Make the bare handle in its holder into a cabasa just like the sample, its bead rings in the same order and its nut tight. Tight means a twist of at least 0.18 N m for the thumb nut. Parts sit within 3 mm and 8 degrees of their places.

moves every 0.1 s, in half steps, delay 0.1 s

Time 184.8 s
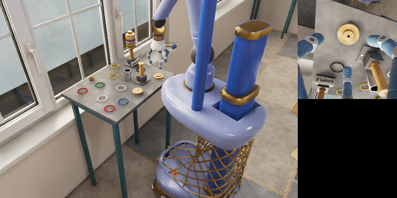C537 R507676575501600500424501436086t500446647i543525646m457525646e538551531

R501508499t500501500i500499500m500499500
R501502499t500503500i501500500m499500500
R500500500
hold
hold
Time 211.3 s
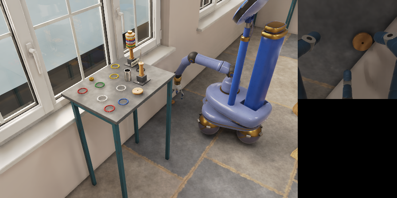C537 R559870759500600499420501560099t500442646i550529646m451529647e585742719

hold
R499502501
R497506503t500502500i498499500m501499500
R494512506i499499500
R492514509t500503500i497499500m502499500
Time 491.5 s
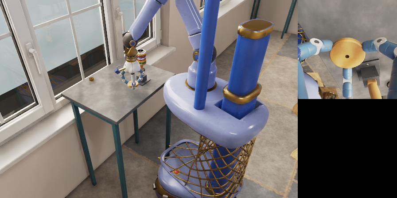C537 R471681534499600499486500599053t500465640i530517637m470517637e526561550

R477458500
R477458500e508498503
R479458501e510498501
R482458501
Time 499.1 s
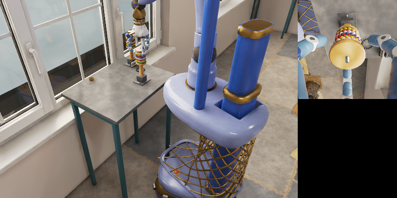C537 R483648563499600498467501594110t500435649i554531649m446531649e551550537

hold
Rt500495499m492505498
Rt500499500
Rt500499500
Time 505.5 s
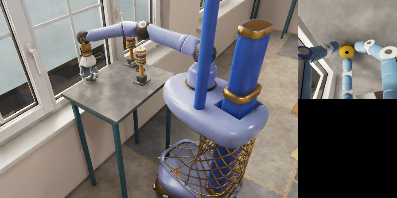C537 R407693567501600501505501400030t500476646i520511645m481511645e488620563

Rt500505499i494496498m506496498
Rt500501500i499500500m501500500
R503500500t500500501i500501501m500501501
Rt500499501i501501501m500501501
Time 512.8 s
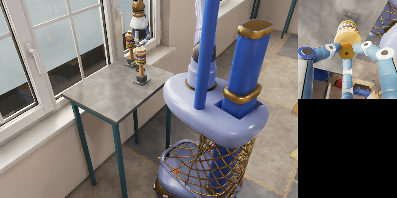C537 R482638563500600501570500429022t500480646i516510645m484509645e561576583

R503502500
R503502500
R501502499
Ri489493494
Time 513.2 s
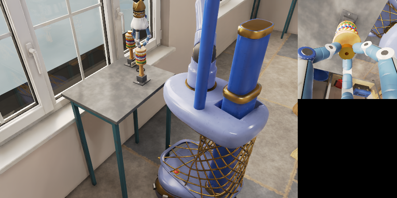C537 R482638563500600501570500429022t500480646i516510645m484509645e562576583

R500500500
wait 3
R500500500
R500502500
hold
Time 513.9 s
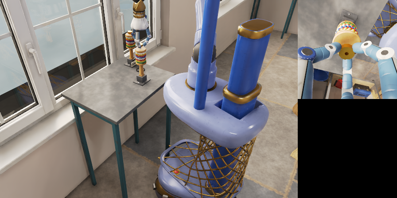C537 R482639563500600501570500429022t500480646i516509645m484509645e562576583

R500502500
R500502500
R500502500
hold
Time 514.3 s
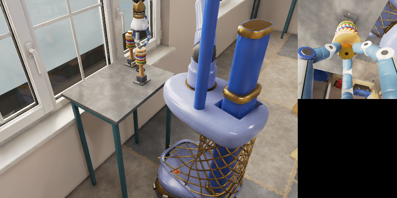C537 R482639563500600501570500429022t500480646i516509645m484509645e562576583

hold
R500500500
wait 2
R500502500
hold
R500502500
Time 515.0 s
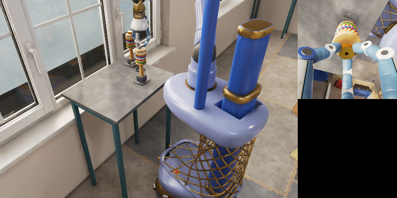C537 R482640563500600501570500429022t500480646i516509645m484509645e561576583

hold
R500502500
hold
hold
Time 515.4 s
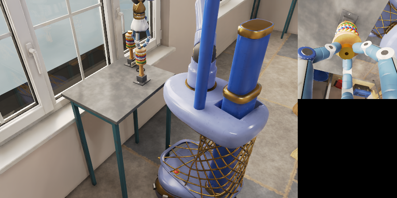C537 R482640563500600501570500429022t500480646i516509645m484509645e561576583

hold
R500500500
R500502500
hold
R503500500
R501502501
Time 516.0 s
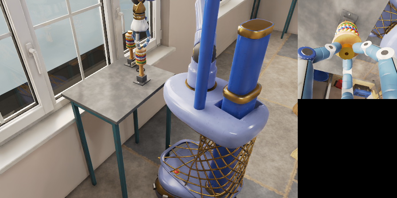C537 R482640562500600501570500429022t500480646i516509645m484509645e562576583

R500504500
hold
hold
hold
R500502500500514500500
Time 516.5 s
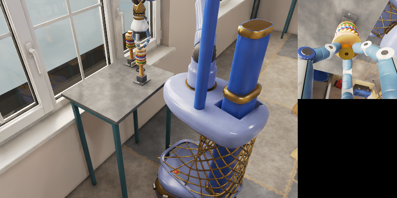C537 R482641562500600501570501429022t500480646i516509645m484509645e561576583

R500502500500530500500
R500502500500548500500
R500502500500562500500
R500502500500568500500
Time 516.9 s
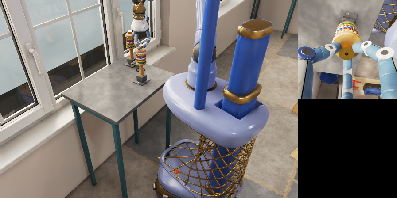C537 R482641563500600501549501413022t500480646i516509645m485509645e562571578

R500502500500570500500e501472467
R499502501500570500500
R499502501500570500500
R500502500500570500500
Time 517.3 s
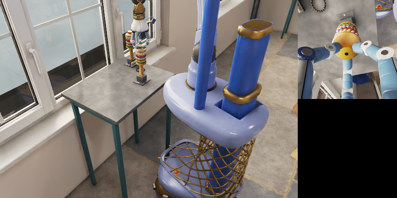C537 R482641563500600501499501400022t500480646i516509645m485509645e562565571

R500502500500570500500
R499502501500570500500
R499502501500570500500
R500502503500570500500
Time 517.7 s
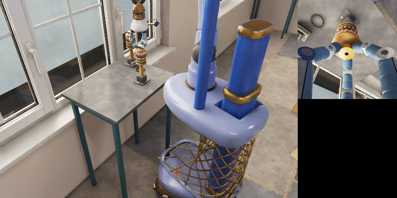C537 R482641563501600501444501417022t500480646i516509645m485509645e561559561

R501502501499570501500
R500502500499570501500i488495494m510493495
R500502500500568500500
R500502500500556500500
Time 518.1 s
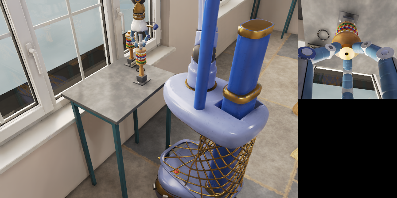C537 R482641563501600500413500451022t500480646i516509645m485509645e559554551

R500502500500540500500
R501502501500522500500
hold
hold
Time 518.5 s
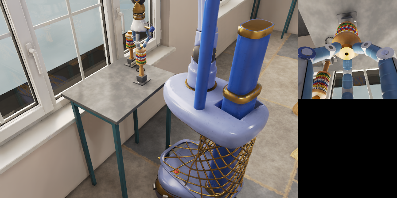C537 R482641563501600500403500474022t500480646i516509645m484509645e558552547

R500502500500520500500
R500502500500542500500
R500502500500564500500
R501502501500582500500e484492462
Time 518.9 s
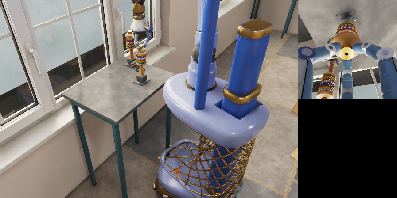C537 R482641563500600500400500495022t500480646i516509645m484509645e556551541

R501504501500592500500
R500504500500594500500
R500502500500592500500
R501502501500592500500
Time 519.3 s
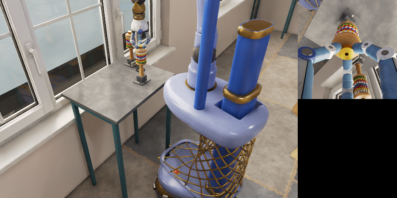C537 R483641563500600500419501559022t500480646i516509645m484509645e553550534

R501502501500594500500
R500502500500594500500
R501502499500594500500
R501502499501592501500
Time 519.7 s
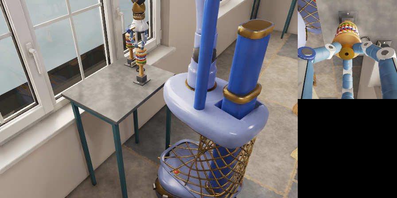C537 R483641563500600499476501597022t500480646i516509645m484509645e552549532

R500502500501592501500
R501502501500594500500
R503502500500594500500
R501502499500592500500
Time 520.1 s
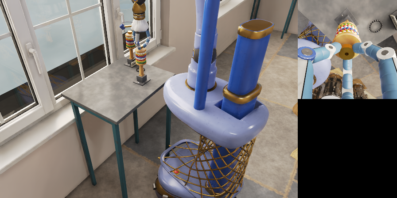C537 R483641563499600500552500586022t500480646i516509645m484509645e551549530

R501502499500592500500
R500502500500590500500
R501502499500574500500t500508497m511492494
R500502497500554500500
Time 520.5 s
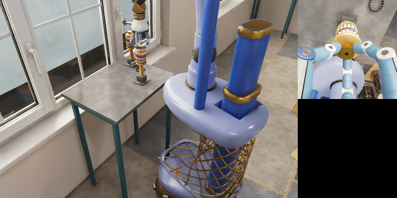C537 R483641563499600500590500544022t500480646i516509645m484509645e551549529

R501502499500530500500
R500502500
hold
hold
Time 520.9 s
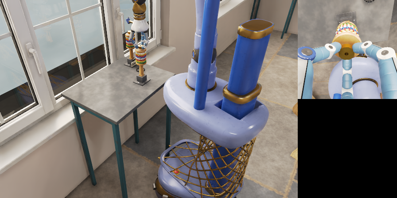C537 R483641562499600500597501526022t500479646i516509645m484509645e551549529

Rt500507498i491496497m508494496
Rt500502499i497499499m503498499
Rt500499500i501500500m499500500
Rt500499500i501501500m499501500
Rt500498500i502501500m498501500
Rt500498500i502501500m498501500
Rt500497500i502501500m498501500
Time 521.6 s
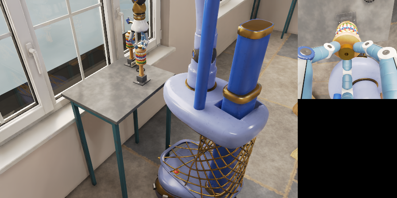C537 R483641562499600500597501526030t500475646i519511645m481511646e551549529

hold
Ri502501500m497502500
R500500500i503502501m497502501
R500500500500496500500t500499500m497502501
R500500500500478500500
R500500500500456500500
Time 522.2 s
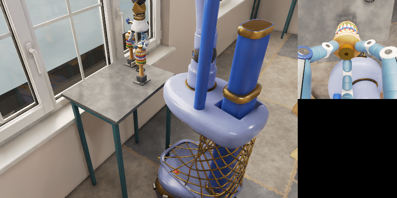C537 R483641562499600500596500530034t500474646i522512646m478512646e551549529

R499500501500430500500i501501500m499501500e503500508
R499500501500408500500
R501500501500398500500
R500500500500396500500
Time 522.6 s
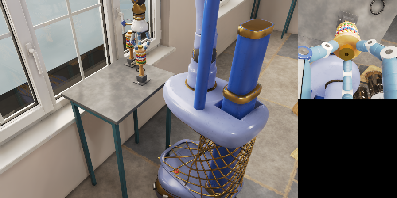C537 R483641563499600500564500577036t500474646i522513646m477513647e551549530

R500500500500398500500e504500510
R499500501500398500500
R500500503500396500500
R499498501500396500500
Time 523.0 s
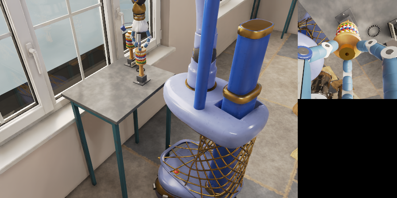C537 R483641563499600500491500600037t500474646i523513646m477513647e552549532

R500498500500396500500
R500500500500398500500e507502518
R500500500499398499500
R500500500499398499500
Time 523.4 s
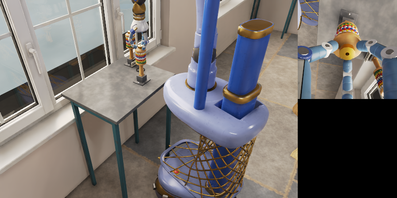C537 R483641563500600499423500564037t500474646i523513646m477513647e553550536

R499500499500398500500e514508534
R499500499500396500500
R500500500500396500500
R500500500500398500500e523520565
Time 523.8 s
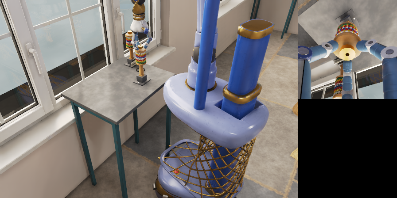C537 R482641563501600499400500490037t500474646i523513646m477513647e557552545

R500498500500398500500
R500500500500398500500
R500500497500398500500
R500500497500398500500
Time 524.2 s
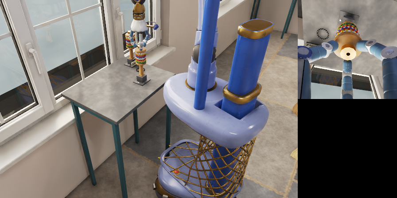C537 R482641563501600500436500423037t500474646i523513646m477513647e561558560

R503500500500398500500
R503500500500400500500
R501500499501418499500
R499500499501442499500
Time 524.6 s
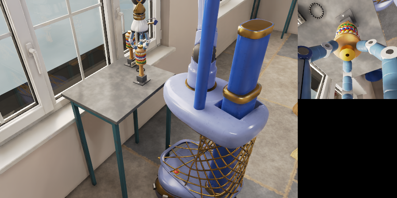C537 R482641563500600500507500400037t500474646i523513646m477513647e563567573

R499500499500470500500
hold
hold
Rt500502500i499499500m502499500
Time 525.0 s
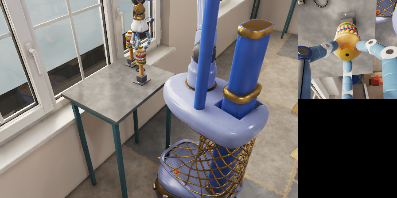C537 R482641563500600501526501404037t500474646i523513646m477513647e562569575

Rt500502499i497498499m504498499
Rt500501500i499499500m501499500
Rt500502499i497498499m503498498
Rt500506498i493496497m507496497
Rt500503501i497498501m503498501
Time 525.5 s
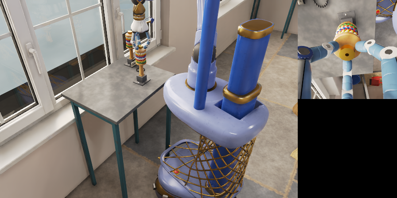C537 R482641563500600501526501403031t500476646i520512646m480511646e562568575

hold
Rt500497501i502501501m498501501
Rt500502498i496498497m504498497
Rt500509497i490494496m510494495
Rt500510497i489494496m511493495
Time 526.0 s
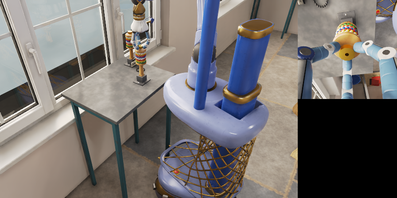C537 R482641563500600501526501403024t500479645i517510645m483510645e562568575

Rt500507498i492495497m509495497
Ri491495496
Rm509495496
hold
Rt500507497m510494495
Ri490494495
hold
Rt500508497m511494495
R500500500500504500500i489494495
R500500500500520500500
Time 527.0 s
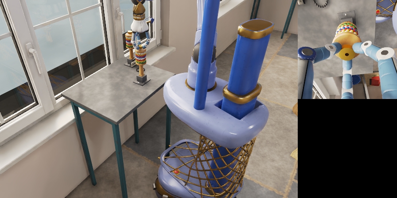C537 R482641563500600501525501403022t500480646i516509645m484510646e562568575

R500500500500540500500
R500500500500566500500t500509496i488494494m511493494
R500498500500586500500
R500500500500594500500i487494494m512492494
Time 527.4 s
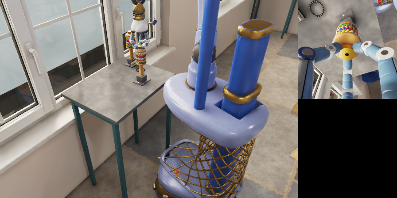C537 R482641563501600501479501402022t500480646i516509646m484510646e562562566

R500500503500594500500
R500498503500596500500
R501500501500596500500
R501500501500594500500e486476443
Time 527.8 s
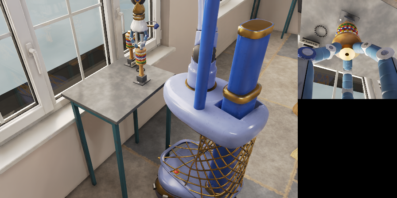C537 R482641563501600500414501449022t500480646i516509645m484510646e559555552

R501500501500594500500
R501500501500594500500
R499500501500594500500
R501500501500594500500
